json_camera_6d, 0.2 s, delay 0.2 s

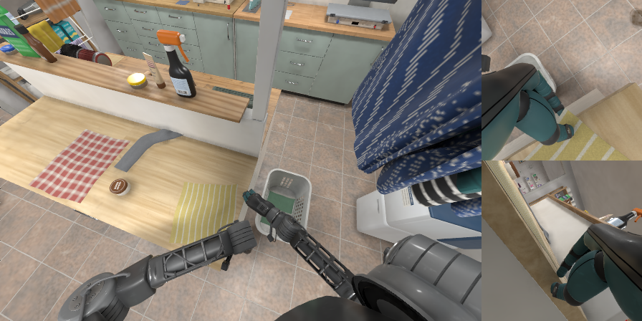R 35 158 739, -29 -28 92, -75 -53 -40, 2, tips 16 36 123, 16 61 125, 6 44 68, -10 41 60. L -35 325 641, -57 22 79, -75 -52 -40, 4, tips 15 -32 125, 16 -57 126, 6 -43 74, -10 -40 66. Base. Camera 722, 0 -50 -87
{"right": {"position": [0.035, 0.158, 0.739], "rotation": [-0.593, 0.803, 0.056, -0.752, -0.527, -0.395], "gripper": 0.002, "thumb": [0.016, 0.036, 0.123], "index": [0.016, 0.061, 0.125], "middle": [0.006, 0.044, 0.068], "ring": [-0.010, 0.041, 0.060]}, "left": {"position": [-0.035, 0.325, 0.641], "rotation": [-0.324, 0.825, -0.463, -0.754, -0.521, -0.401], "gripper": 0.004, "thumb": [0.015, -0.032, 0.125], "index": [0.016, -0.057, 0.126], "middle": [0.006, -0.043, 0.074], "ring": [-0.010, -0.040, 0.066]}, "base": [0.000, 0.000, 0.000]}

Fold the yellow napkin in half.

{"right": {"position": [0.031, 0.154, 0.734], "rotation": [-0.589, 0.807, 0.054, -0.758, -0.528, -0.383], "gripper": 0.000, "thumb": [0.016, 0.039, 0.122], "index": [0.017, 0.056, 0.123], "middle": [0.006, 0.044, 0.068], "ring": [-0.010, 0.041, 0.060]}, "left": {"position": [-0.038, 0.322, 0.637], "rotation": [-0.324, 0.825, -0.464, -0.754, -0.521, -0.400], "gripper": 0.000, "thumb": [0.015, -0.040, 0.125], "index": [0.017, -0.049, 0.125], "middle": [0.006, -0.043, 0.075], "ring": [-0.010, -0.040, 0.066]}, "base": [0.000, 0.000, 0.000]}
